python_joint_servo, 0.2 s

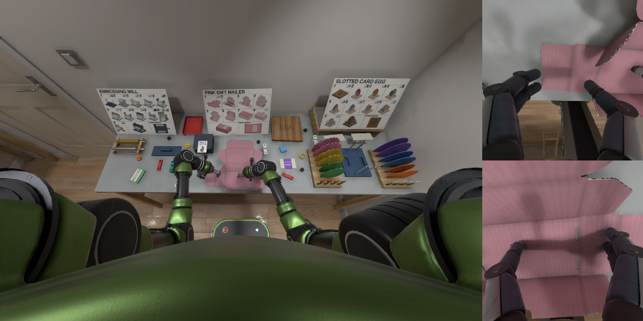R joints -18 -6 87 38 -64 92, 433 -54 17, 17 -2 -99, -1 -100 2, 125, tips 0 -72 146, 12 70 147, -12 71 147. L joints 7 -5 92 43 -94 82, 421 180 59, 0 -7 -100, -2 -100 7, 66, tips 0 42 146, 12 -41 146, -12 -41 147. Torso joints 747. Base. Head 0 64. Camera 92 1 951, 43 0 -90, 0 -100 0
right.servo_j([-0.308, -0.105, 1.510, 0.669, -1.114, 1.609])
right.gripper.move(0.125)
right.move_thumb(0.000, -0.072, 0.146)
right.move_index(0.012, 0.070, 0.147)
right.move_middle(-0.012, 0.071, 0.147)
left.servo_j([0.131, -0.088, 1.608, 0.758, -1.634, 1.428])
left.gripper.move(0.066)
left.move_thumb(0.000, 0.042, 0.146)
left.move_index(0.012, -0.041, 0.146)
left.move_middle(-0.012, -0.041, 0.147)
torso.move(0.747)
base.move(0.000, 0.000, 0.000)
head.move(-0.001, 1.122)

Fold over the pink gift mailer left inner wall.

right.servo_j([-0.301, -0.107, 1.489, 0.692, -1.098, 1.579])
right.gripper.move(0.110)
right.move_thumb(0.000, -0.066, 0.148)
right.move_index(0.012, 0.071, 0.147)
right.move_middle(-0.012, 0.055, 0.151)
left.servo_j([0.128, -0.086, 1.609, 0.755, -1.634, 1.433])
left.gripper.move(0.067)
left.move_thumb(0.000, 0.043, 0.146)
left.move_index(0.012, -0.042, 0.146)
head.move(0.000, 1.122)
